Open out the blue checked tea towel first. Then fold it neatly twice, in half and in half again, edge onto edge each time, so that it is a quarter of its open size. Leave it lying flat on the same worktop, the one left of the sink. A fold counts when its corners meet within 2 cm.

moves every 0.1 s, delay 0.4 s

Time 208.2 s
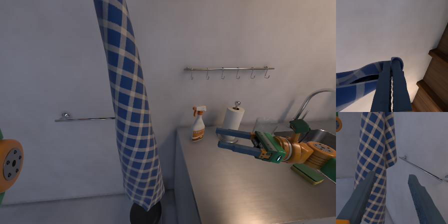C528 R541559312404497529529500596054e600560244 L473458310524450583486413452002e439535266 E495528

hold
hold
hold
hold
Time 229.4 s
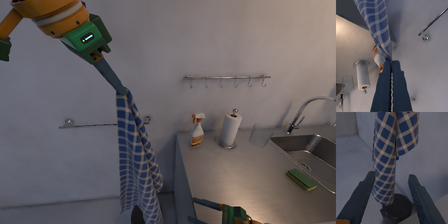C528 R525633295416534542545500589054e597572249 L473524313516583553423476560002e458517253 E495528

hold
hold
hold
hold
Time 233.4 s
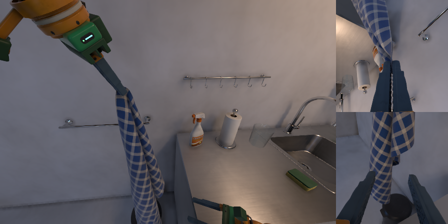C528 R525633295416534542545500589054e597572249 L473524313516583553423476560002e458517253 E495528

hold
hold
hold
hold
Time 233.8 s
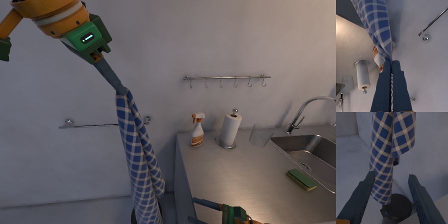C528 R525633295416534542545500589054e597572249 L473524313516583553423476560002e458517253 E495528

hold
hold
hold
hold
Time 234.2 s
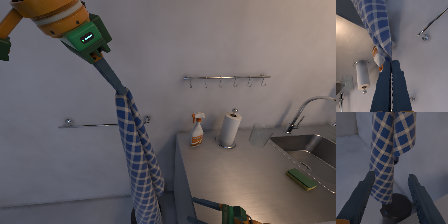C528 R525633295416534542545500589054e597572249 L473524313516583553423476560002e458517253 E495528

hold
hold
hold
hold
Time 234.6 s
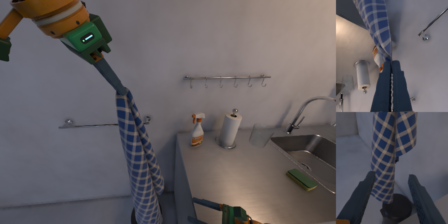C528 R525633295416534542545500589054e597572249 L473524313516583553423476560002e458517253 E495528

hold
hold
hold
hold
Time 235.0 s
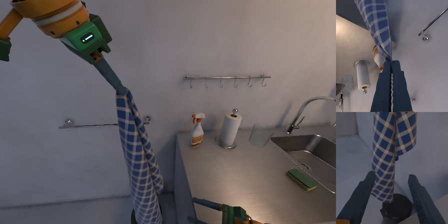C528 R525633295416534542545500589054e597572249 L473524313516583553423476560002e458517253 E495528

hold
hold
hold
hold
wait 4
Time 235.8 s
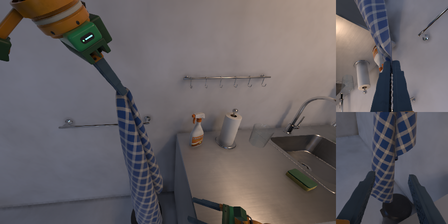C528 R525633295416534542545500589054e597572249 L473524313516583553423476560002e458517253 E495528

hold
hold
hold
hold
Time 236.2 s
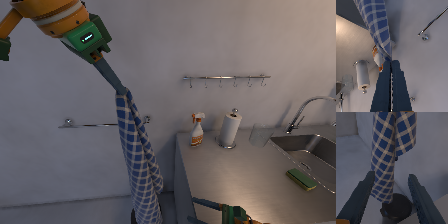C528 R525633295416534542545500589054e597572249 L473524313516583553423476560002e458517253 E495528

hold
hold
hold
hold
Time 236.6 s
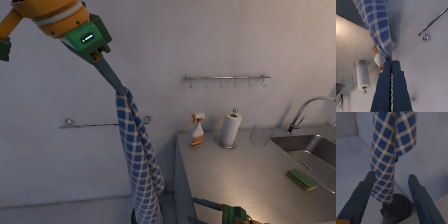C528 R525633295416534542545500589054e597572249 L473524313516583553423476560002e458517253 E495528

hold
hold
hold
hold
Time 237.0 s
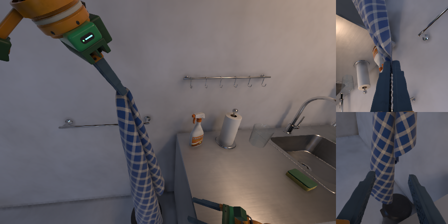C528 R525633295416534542545500589054e597572249 L473524313516583553423476560002e458517253 E495528

hold
hold
hold
hold
hold
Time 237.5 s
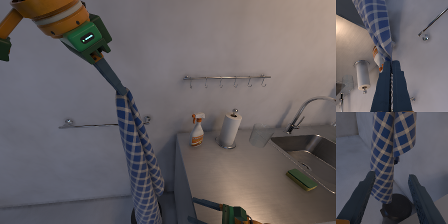C528 R525633295416534542545500589054e597572249 L473524313516583553423476560002e458517253 E495528

hold
hold
hold
hold
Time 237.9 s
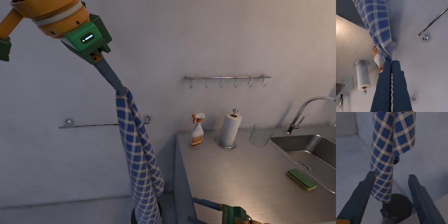C528 R525633295416534542545500589054e597572249 L473524313516583553423476560002e458517253 E495528

hold
L499498498502503500500e485504505
L499497497504507500500e476506508
L498497496505510500500
L498496496505512499500
L498496496506512499500
L499495496506513500500
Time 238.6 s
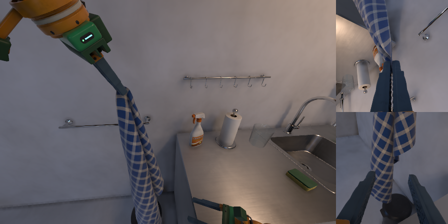C528 R525633295416534542545500589054e597572249 L473524313516582554424475560002e456517253 E495528

L499494497507513500500
L500494497507514499500e485504499
L500494496507514499500
L499494496507514499500
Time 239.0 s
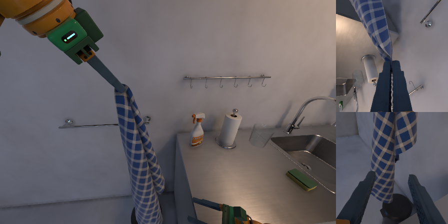C528 R525633295416534542545500589054e598572249 L473522312525578557434470569002e447520256 E495528

L499494496507514498500
L499494496507514498500
L499494496507513498500
L500494496508513498500
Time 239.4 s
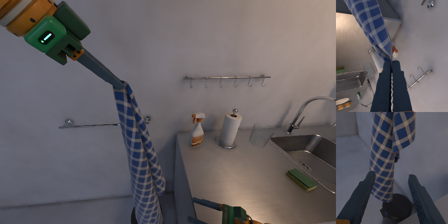C528 R525633295416534542545500589054e598572249 L473519311537572558449463578002e441522256 E495528

L500494496508513498500
L500494496508513498500
L500494496508514497500
L500494495508514496500
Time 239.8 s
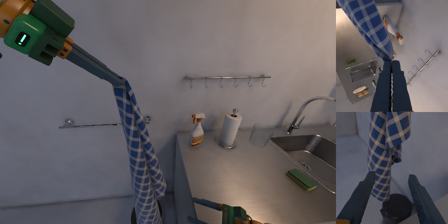C528 R525633295416534542545500589054e598572249 L473517310550565557464456582002e437524256 E495528

L499494495508514496500
L499494495508513496500
L500494495508513496500
L500494495507512496500
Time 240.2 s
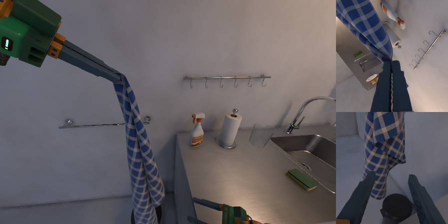C528 R525633295416534542545500589054e598572249 L474514309561558554477449583002e434526257 E495528

L500495495506511496500
L501495496506510496500
L501495496506509497500
L500496496505507497500
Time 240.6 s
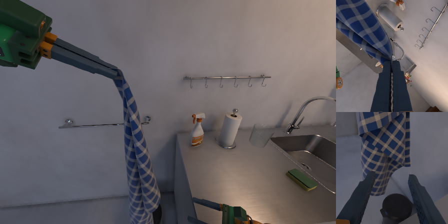C528 R525633295416534542545500589054e598572249 L474512308574549546490440579002e432528258 E495528

hold
L500500498501501499500
L500500498
hold
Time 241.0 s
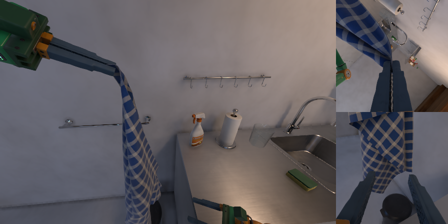C528 R525633295416534542545500589054e598572249 L474509307584540536500433574002e434528258 E495528

hold
hold
hold
hold
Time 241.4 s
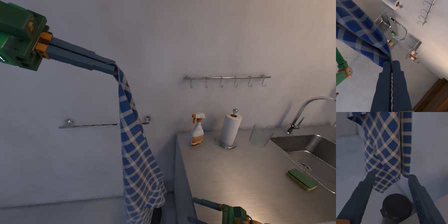C528 R525633295416534542545500589054e598572249 L474509307586537534501431572002e433528258 E495528

hold
hold
hold
hold
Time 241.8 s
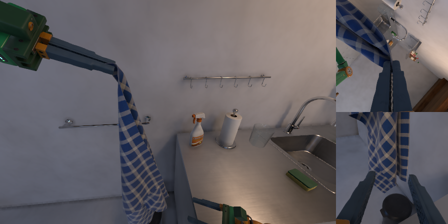C528 R525633295416534542545500589054e598572249 L474509307586537534501431572002e433528258 E495528

hold
hold
hold
hold
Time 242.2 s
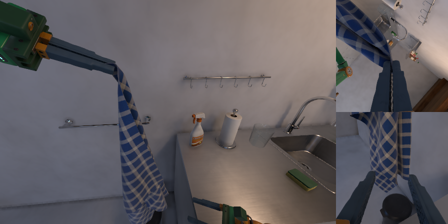C528 R525633295416534542545500589054e598572249 L474509307586537534501431572002e433528258 E495528

hold
hold
hold
hold
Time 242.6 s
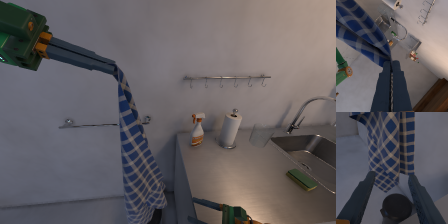C528 R525633295416534542545500589054e598572249 L474509307586537534501431572002e433528258 E495528

hold
hold
hold
hold
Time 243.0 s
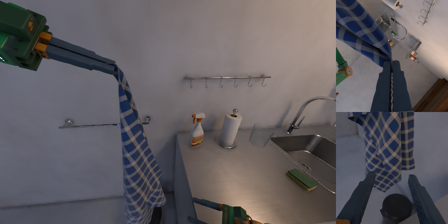C528 R525633295416534542545500589054e598572249 L474509307586537534501431572002e433528258 E495528

hold
hold
hold
hold
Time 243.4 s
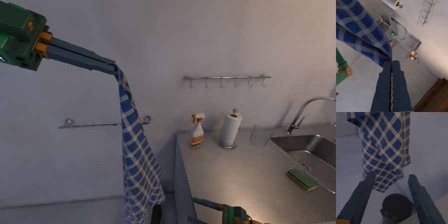C528 R525633295416534542545500589054e598572249 L474509307586537534501431572002e433528258 E495528

hold
hold
hold
hold
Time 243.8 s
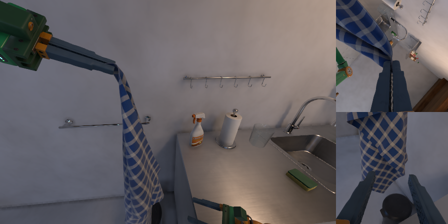C528 R525633295416534542545500589054e598572249 L474509307586537534501431572002e433528258 E495528

hold
hold
hold
hold
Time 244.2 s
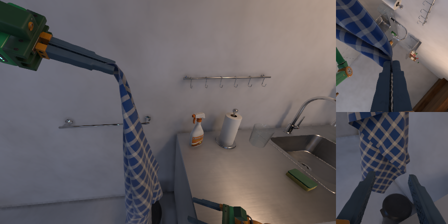C528 R525633295416534542545500589054e598572249 L474509307586537534501431572002e433528258 E495528

hold
hold
hold
hold
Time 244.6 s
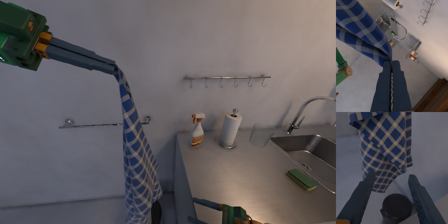C528 R525633295416534542545500589054e598572249 L474509307586537534501431572002e433528258 E495528

hold
hold
hold
hold
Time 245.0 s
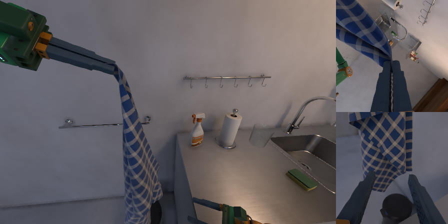C528 R525633295416534542545500589054e598572249 L474509307586537534501431572002e433528258 E495528

hold
hold
hold
hold
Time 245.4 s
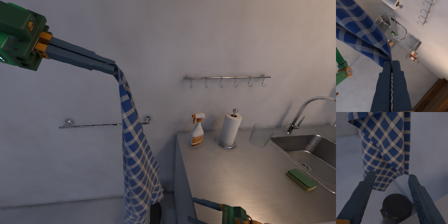C528 R525633295416534542545500589054e598572249 L474509307586537534501431572002e433528258 E495528

hold
hold
hold
hold
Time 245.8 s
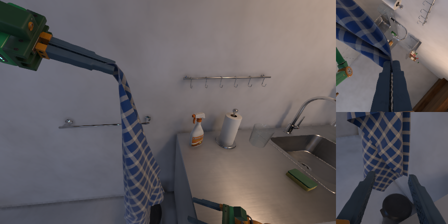C528 R525633295416534542545500589054e598572249 L474509307586537534501431572002e433528258 E495528

hold
hold
hold
hold
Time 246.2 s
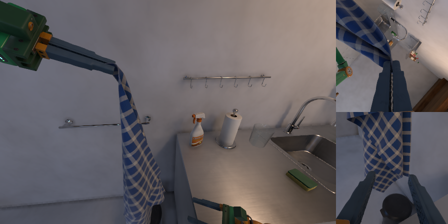C528 R525633295416534542545500589054e598572249 L474509307586537534501431572002e433528258 E495528

hold
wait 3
R500495499501497500500 L500500496501502501500
R501491500501495501500 L500500495503503501500
R502489500501493501500 L500500494504504502500
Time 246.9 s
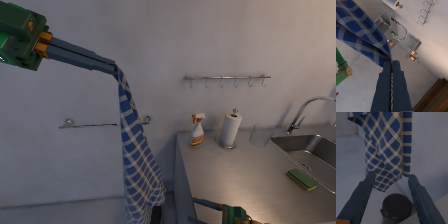C528 R525633295416534542545500589054e598572249 L474509307586537534501431572002e433528258 E495528

R503488500500492500500 L500500493504504502500
R503486500500492500500 L501500493505505501500
R503486500501492501500 L500501493505505501500
R502486500501491501500 L500501492505505502500
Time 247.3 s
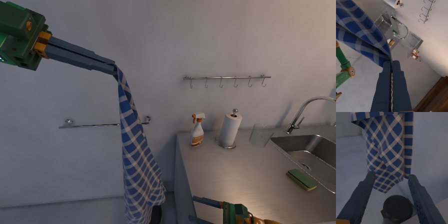C528 R525630295414533538541500591054e598571249 L474509306587538533504429571002e434527258 E495528

R502485500501490501500 L500500492505505502500
R501485500500490501500 L500500492505506502500
R501486500500491501500 L500500492505506501500
R500487500501491501500 L501500492506505501500
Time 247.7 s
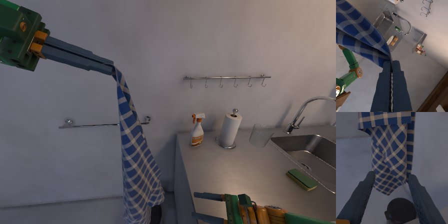C528 R527625296410533528529500596054e598568249 L474509304588537529510425565002e434527257 E495528

R500487500501492502500 L501501492506505501500
R498487500500491502500 L500501492505505501500
R498487500500491502500 L499501492505505501500
R497487499501491502500 L500501492506505502500
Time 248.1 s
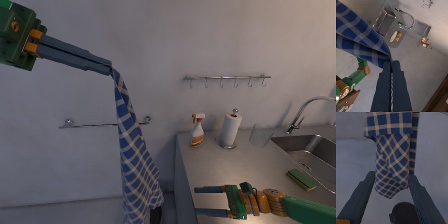C528 R527619296406532515516500599054e597566252 L474509301589538525517421559002e436525256 E495528

R497488499500491502500 L500500492506506502500
R497488499500491502500 L501500492506506501500
R497488499500491502500 L501501492506505501500
R496489499500492502500 L500501493505505501500
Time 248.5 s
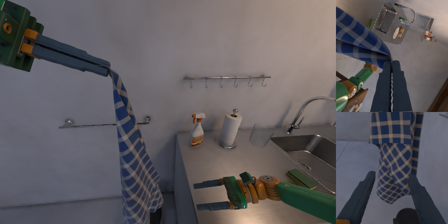C528 R527613297404529502503500600054e596566256 L474509299590538522522417551002e434526257 E495528

R495490500500492502500 L500500494505505500500
R496491499500493502500 L500500494504504501500
R498492499500495502500 L500501494504503501500
hold
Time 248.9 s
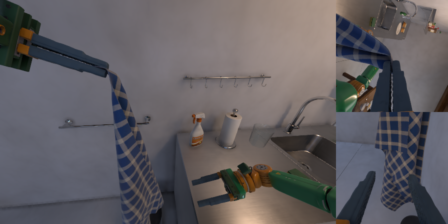C528 R526608297404527490489500599054e592565261 L475509297591538519528413542002e435526257 E495528

R499498498
R499499498500500500500
hold
hold
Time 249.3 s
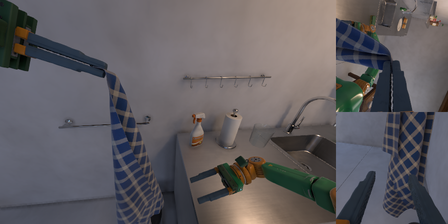C528 R525605297405524481481500598054e589565265 L475509295591538516531411535002e436525256 E495528

hold
R500500499
R501501499
hold
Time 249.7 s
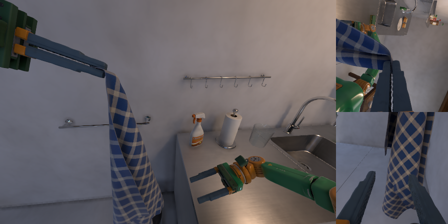C528 R525605297405524481480500598054e589565265 L475509295591538516531411535002e435525256 E495528

hold
hold
hold
hold
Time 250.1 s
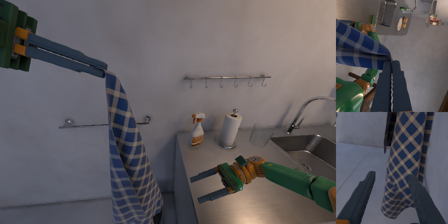C528 R525605298405524481480500598054e589565266 L475509295591538516531411535002e435525256 E495528

hold
hold
hold
hold
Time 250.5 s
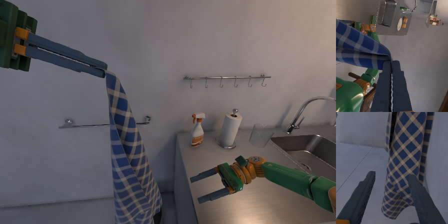C528 R525605298405524481480500598054e589565266 L475509295591538516531411535002e435525256 E495528

hold
hold
hold
hold
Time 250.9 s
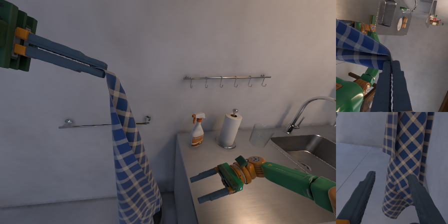C528 R525605298405524481480500598054e589565266 L475509295591538516531411535002e435525256 E495528

hold
hold
hold
hold
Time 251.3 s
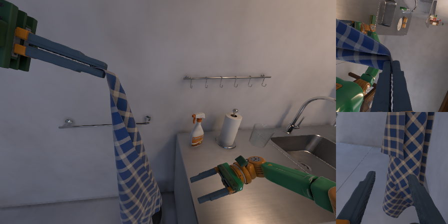C528 R525605298405524481480500598054e589565266 L475509295591538516531411535002e435525256 E495528

hold
hold
hold
hold
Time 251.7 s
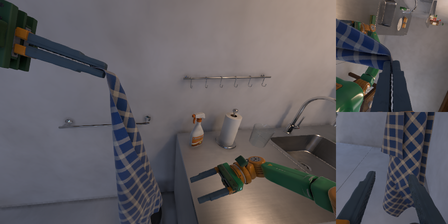C528 R525605298405524481480500598054e589565266 L475509295591538516531411535002e435525256 E495528

hold
hold
hold
hold
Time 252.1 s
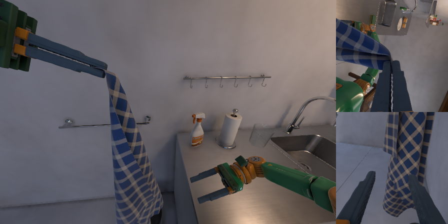C528 R525605298405524481480500598054e589565266 L475509295591538516531411535002e435525256 E495528

hold
hold
hold
hold
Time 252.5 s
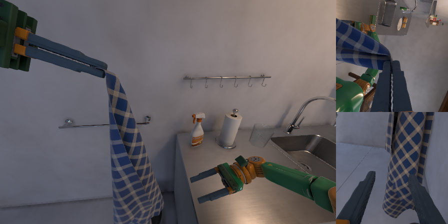C528 R525605298405524481480500598054e589565266 L475509295591538516531411535002e435525256 E495528

hold
hold
hold
hold
hold
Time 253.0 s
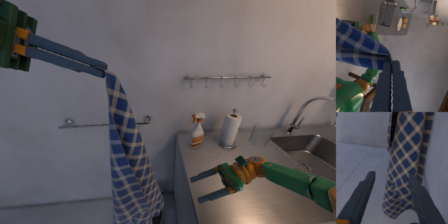C528 R525605298405524481480500598054e589565266 L475509295591538516531411535002e435525256 E495528

hold
hold
hold
hold
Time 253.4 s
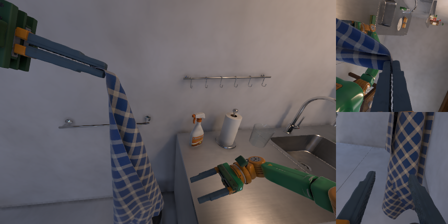C528 R525605298405524481480500598054e589565266 L475509295591538516531411535002e435525256 E495528

hold
hold
hold
hold
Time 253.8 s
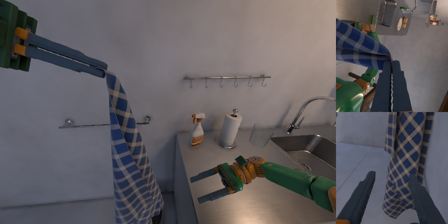C528 R525605298405524481480500598054e589565266 L475509295591538516531411535002e435525256 E495528

hold
hold
hold
hold
